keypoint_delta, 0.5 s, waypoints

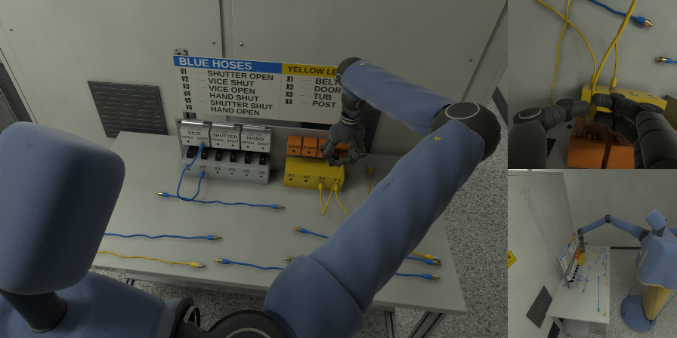R 301 928 964, 0 100 -2, -100 0 5, 4, tips 0 -16 159, 15 8 160, -15 13 160. Base. Camera 1073, 0 71 71, 100 0 0

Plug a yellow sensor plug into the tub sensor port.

R501500514497499499506499499t500519488i500485490m500483491
